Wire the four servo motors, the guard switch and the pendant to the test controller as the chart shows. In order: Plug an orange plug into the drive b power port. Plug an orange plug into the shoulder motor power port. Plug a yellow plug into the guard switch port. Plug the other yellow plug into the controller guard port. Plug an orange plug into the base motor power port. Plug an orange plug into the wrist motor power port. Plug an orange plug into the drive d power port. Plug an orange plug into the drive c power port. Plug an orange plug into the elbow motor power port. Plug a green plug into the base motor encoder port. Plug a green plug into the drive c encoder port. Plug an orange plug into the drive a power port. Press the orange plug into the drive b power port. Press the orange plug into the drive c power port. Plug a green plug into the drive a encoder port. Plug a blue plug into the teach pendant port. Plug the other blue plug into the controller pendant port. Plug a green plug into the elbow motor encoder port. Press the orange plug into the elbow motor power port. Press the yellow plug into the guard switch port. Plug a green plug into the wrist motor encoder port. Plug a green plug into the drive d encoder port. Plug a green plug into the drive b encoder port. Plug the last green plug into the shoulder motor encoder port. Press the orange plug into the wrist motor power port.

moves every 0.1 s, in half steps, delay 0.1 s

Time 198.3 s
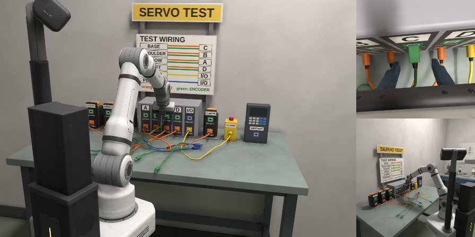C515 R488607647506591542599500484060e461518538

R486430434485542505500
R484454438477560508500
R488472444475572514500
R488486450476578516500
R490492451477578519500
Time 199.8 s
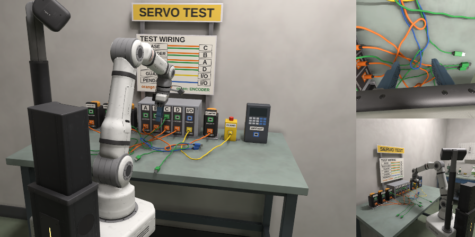C515 R485594603487599503488501401060e459510519

hold
R500500500
hold
B497500494
B492500483
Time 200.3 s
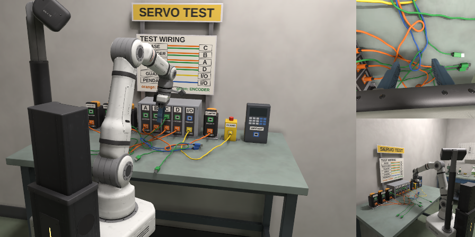C515 R486595602487599503487501401060e458510518

B485500467
R501498496 B479500451
B474501435
R503500499 B470501419
B466502405
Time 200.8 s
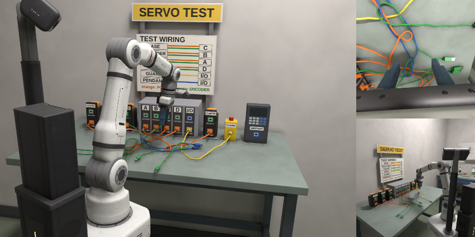C515 R493595588488599504476501403060e456510507

R503500499 B462502394
B461501386
B461501379
R501500498500502500500 B461502371
B462503370
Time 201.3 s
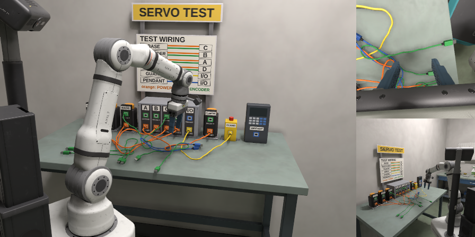C515 R504595560489599507456501410060e452510492

B464502373
B468502379
B471503389
R497498503 B477502403
R501500503 B483501418
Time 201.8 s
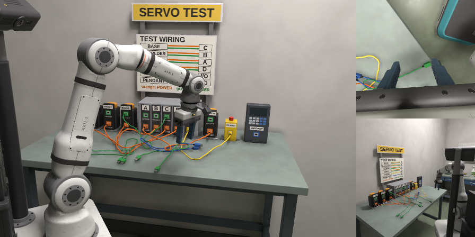C515 R514594524492599510433502426060e445510471

B487503437
R493500506 B493502458
R499500502500498500500 B501501472
R502502501 B509501480
B516501482
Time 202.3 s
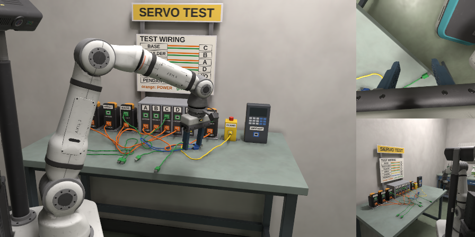C515 R520594512492599511426502433060e446510466

B523501484
R501502503 B530501484
B537501482
R502500501 B542501479
B547500477
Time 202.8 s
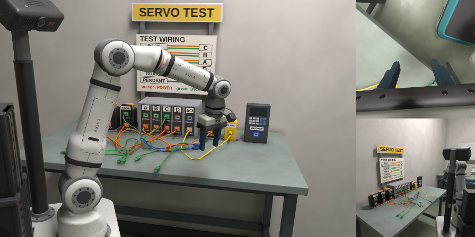C515 R539595512493599511423502436060e462510469

B550500473
B553499471
B555499470
B555498470
B554498471
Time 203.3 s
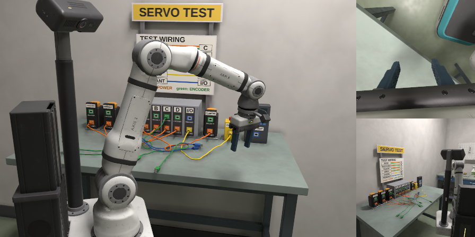C515 R566594510494599511419502442060e483510473

B553498473
B551497476
B547497478
B542497482
B537496488
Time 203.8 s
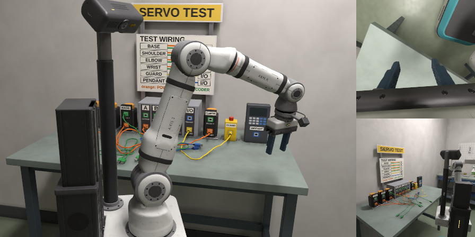C515 R596595504495599512413501450060e511510475

B531495493
B524495498
B517495504
B509494506
hold
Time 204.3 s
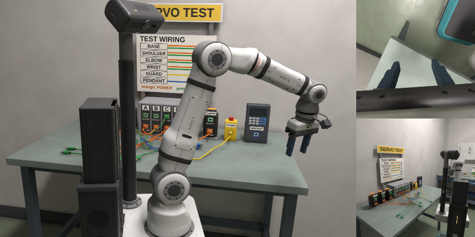C515 R611595501495599512411501454060e526510475

hold
hold
hold
hold
hold
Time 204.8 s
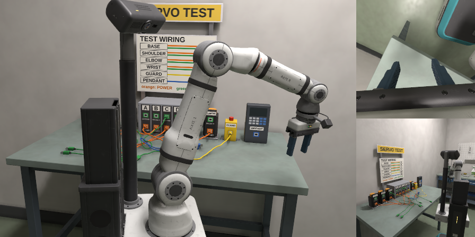C515 R611595501495599512412501453060e527510475

hold
hold
R480504507498486499468 B500500500
R457506515496468499500
R436508524495448496500
R424508528495436496500
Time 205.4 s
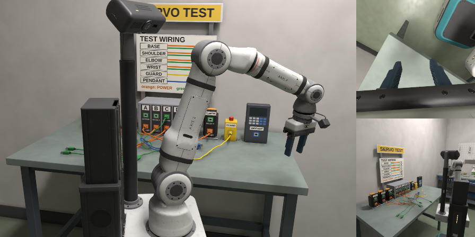C515 R608595503495599510417501444048e525509475

R417510529494424493500
R422512529494418493500
R425510526497416492500
R431508526499418493500
R435508523499418491500
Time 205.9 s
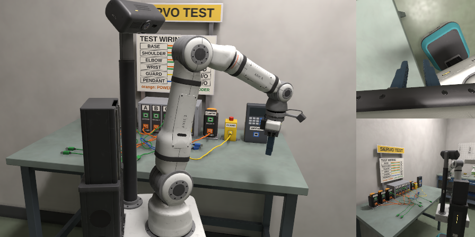C515 R588598513497600502477501403028e508506473

R436508524499416491500
R439508523501416492500
R442508522503416493500
R442508520503418493500
R444506521505418493500
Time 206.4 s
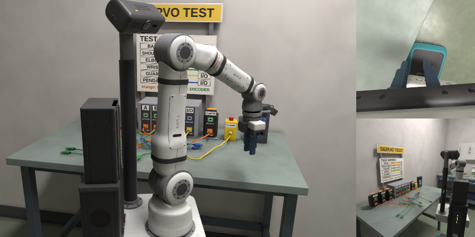C515 R573600520503600503543501410028e499506468

R444506521507416494500
R445508519509416495500
R445508519509416495500
R447508520508416497500
R449508520509416499500
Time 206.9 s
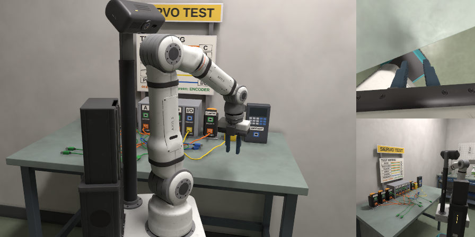C515 R557601527504599512593500463028e490506461

R447508520509416499500
R448508518508416501500
R447508520509416504500
R449508520509416506500
R447508520509416506500
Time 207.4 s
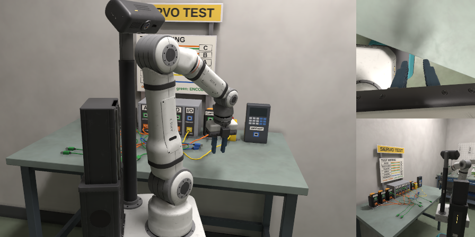C515 R540604533491598519590500543028e489506458

R447508520507416505500
R445510519506416507500
R444510521505416509500
R444510521504416510500
R444510521503416510500
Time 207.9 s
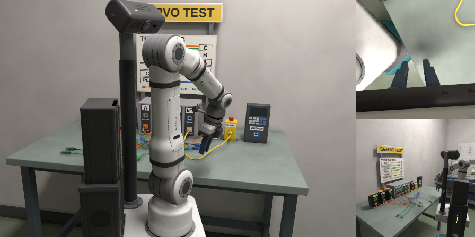C515 R525606536475596511543500590028e494506461

R442512520503418510500
R438512520501418509500
R435512521498416510500
R432514524498416510500
R429516525496418509500
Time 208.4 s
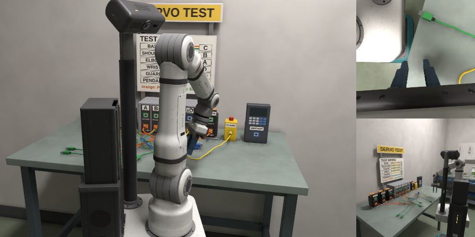C515 R508609539467593486463501593028e501506476

R426518524494418509500
R423522525493420508500
R424526523495428507500
R430532519496438505500
R447536509497458503500
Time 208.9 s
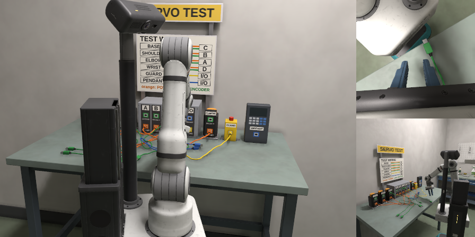C515 R491613544478590463415501552028e500508491

R467536502497478501500
R486522498
hold
hold
hold
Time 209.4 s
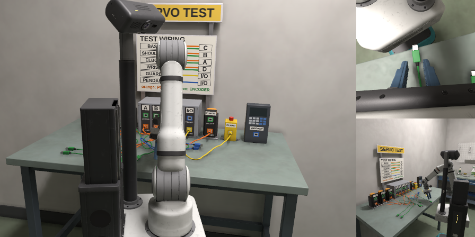C515 R484620544486589458406501533028e497510499

R500500500
R499502497
R494518489500506500500
R489532478500510500500
R489536478499510502500
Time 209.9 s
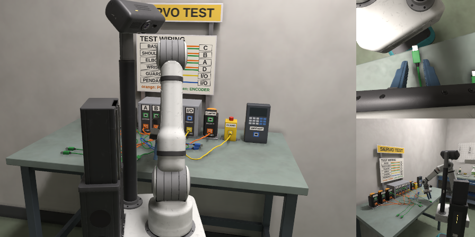C515 R483622543484590458407501536028e497511499

R493532484
R499524493500504500500
R499514497
R500506500
hold
